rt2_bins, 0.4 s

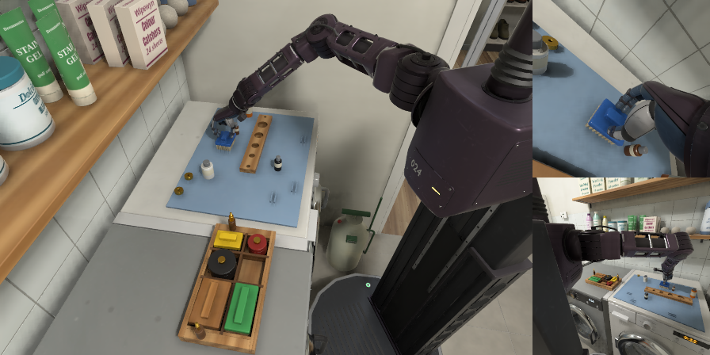R 426 -565 905, 1 0 -100, 87 -50 0, 32, tips 13 17 105, 20 62 105, 5 62 105, -8 34 55, -18 33 50. Base. Camera 520 323 1603, -18 -67 -72, -96 27 -1

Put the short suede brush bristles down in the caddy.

0 128 128 127 128 128 128 181 128 132 128 128 124 128 128 124 128 128 128 128 128 128 128 128 128 128
